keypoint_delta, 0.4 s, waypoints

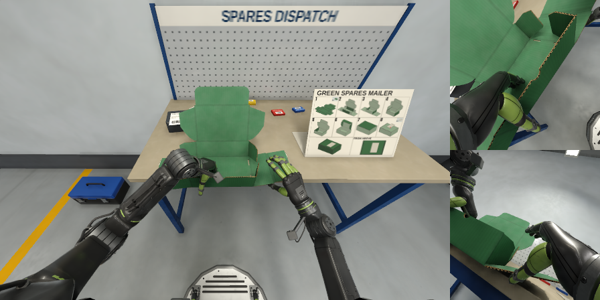R 172 464 339, -51 30 81, -16 -96 25, 96, tips 15 -14 122, 21 106 124, 4 106 125, -13 107 122, -27 102 103. L -67 512 336, -3 100 -6, -41 -7 -91, 96, tips 15 12 123, 21 -104 125, 4 -109 124, -13 -107 122, -28 -105 102. Base. Head 0 45. Camera 533, 0 71 71, 100 0 0

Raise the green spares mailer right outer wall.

R500478496471464511488465480t499503501i500500500l500502499 L500507501498496494499502493t500501500i500498499m501504502r500500500l499500500 B500500500
